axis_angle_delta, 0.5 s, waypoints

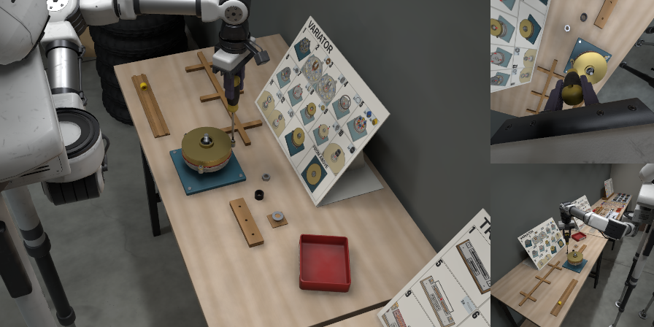R 641 209 1085, 0 0 -100, -79 -61 0, 31. Base. Camera 248 -831 1982, 26 64 -72, 93 -36 3

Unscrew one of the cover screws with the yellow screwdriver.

position: 0.0 -0.1 1.2; rotation: 0.02 0.01 -1.00 18.4; gripper: 0.0
